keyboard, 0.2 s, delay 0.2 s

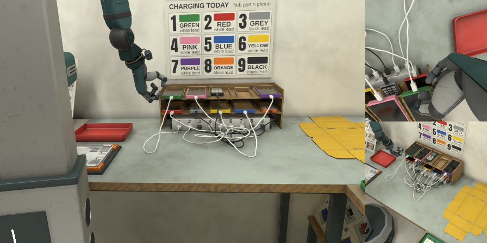R -73 198 1053, 76 39 52, -45 89 1, 9, tips 18 30 106, 18 65 108, 6 44 74. Base. Camera 1178, -1 29 96, 100 3 0

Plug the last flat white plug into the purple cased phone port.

> r17 s4 k2 j1 x1
